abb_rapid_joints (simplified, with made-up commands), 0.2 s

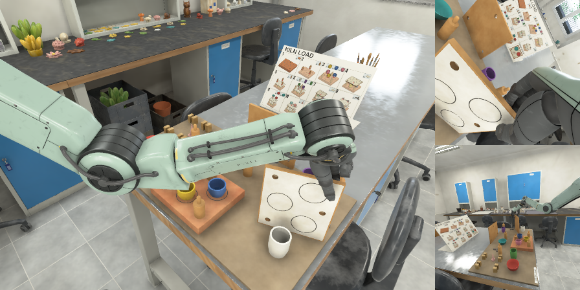R joints 43 46 64 30 -81 -77, 689 -439 202, 17 -29 -94, 87 50 0, 18, tips 20 37 149, 31 74 150, 9 75 150, -13 48 80. Torso joints 753. Base. Camera 215 -606 645, 51 61 -60, 77 -64 0
MoveAbsJ [43.5,45.9,63.7,30.4,-81.2,-77.2], v10, fine, tool0;
g_MoveTo 18.2;
Set_thumb [19.5,37.4,148.7];
Set_index [31.3,74.2,150.3];
Set_middle [8.6,75.1,149.7];
Set_ring [-13.4,48.5,79.6];
Set_torso [752.6];
Set_base [0.0,0.0,0.0];

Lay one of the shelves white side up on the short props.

MoveAbsJ [43.2,43.7,68.1,30.6,-84.5,-75.3], v150, fine, tool0;
g_MoveTo 17.8;
Set_thumb [19.4,37.7,148.7];
Set_index [30.9,74.7,149.9];
Set_middle [9.4,75.0,149.7];
Set_ring [-13.4,48.7,79.1];
Set_base [0.1,0.0,0.0];
